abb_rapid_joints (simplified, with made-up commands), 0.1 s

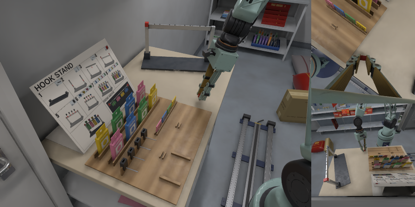R joints 54 22 129 29 30 -108, 428 -410 905, 22 11 -97, 48 -88 1, 24. Torso joints 9. Base. Camera 293 426 1529, 31 -70 -64, -91 -42 1
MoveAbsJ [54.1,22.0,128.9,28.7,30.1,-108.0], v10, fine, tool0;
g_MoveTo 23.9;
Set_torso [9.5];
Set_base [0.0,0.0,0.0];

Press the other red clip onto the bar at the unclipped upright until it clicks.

MoveAbsJ [55.1,19.9,124.8,24.3,35.8,-103.4], v300, fine, tool0;
g_MoveTo 14.4;
Set_base [0.0,0.1,0.0];
